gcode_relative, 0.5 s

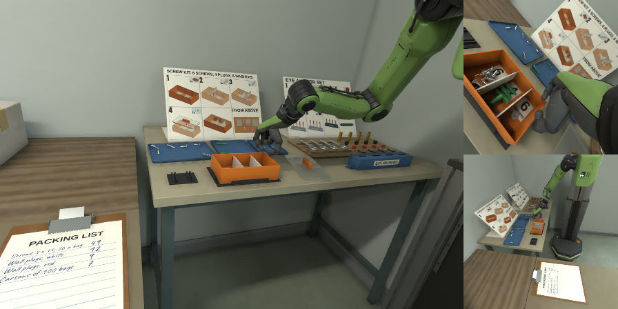R 334 -374 862, -9 2 -100, 48 -88 -6, 15, tips 17 26 107, 17 68 108, 6 44 67, -10 42 59. Base. Camera 608 359 1156, -20 -91 -37, -98 17 11

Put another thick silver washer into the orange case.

G91 G1 X-25.1 Y-82.1 Z-0.4 A-10.1 B2.5 C16.6 S15.2
M100 (index) 0.4 -0.8 -0.9
M100 (middle) 0.0 -0.5 2.7
M100 (ring) 0.0 -0.9 3.4
